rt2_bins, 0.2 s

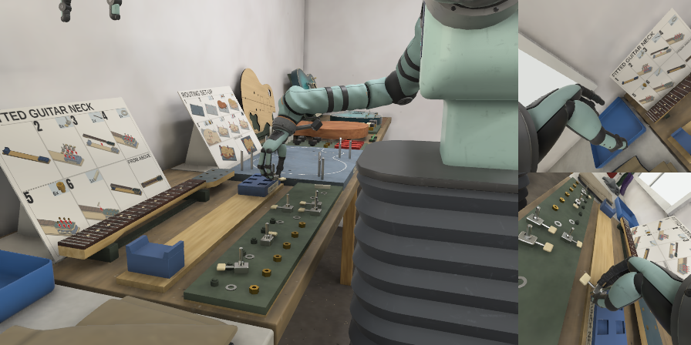R 408 -277 55, -1 -1 -100, 46 89 -2, 15, tips 13 25 104, 18 52 105, 3 52 105. L 509 254 400, 0 0 -100, -100 0 0, 47, tips 13 2 104, 12 -80 105, 5 -36 62. Base. Camera 77 774 329, 32 -92 -24, -94 -33 0

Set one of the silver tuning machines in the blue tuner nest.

0 135 127 129 129 128 156 255 128 128 128 128 128 128 128 128 128 128 128 128 128 128 128 105 128 128 128 128 128 128 128 128 128 128 128 128
